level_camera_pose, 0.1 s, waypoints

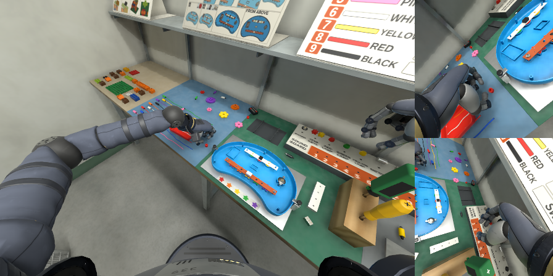R 418 267 231, 0 100 0, -10 0 100, 19, tips 15 29 124, 24 64 125, 6 63 125, -10 40 66, -21 39 60. L -10 495 415, 4 100 3, -80 5 -59, 10, tips 17 -29 106, 18 -65 107, 6 -44 74, -9 -40 66, -21 -39 59. Base. Head 0 49. Camera 532, 0 75 66, 100 0 0
R605567308500600500490500600019t500500500i500500500m500500500r500500500l500500500 L497624354504600503420505441010t500500500i500500500m500500500r500500500l500500500 B500500500 E500500

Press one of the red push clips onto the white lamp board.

Rm500499500l500500499 L499629354504600503418506444012m500499500r500500501 E500499
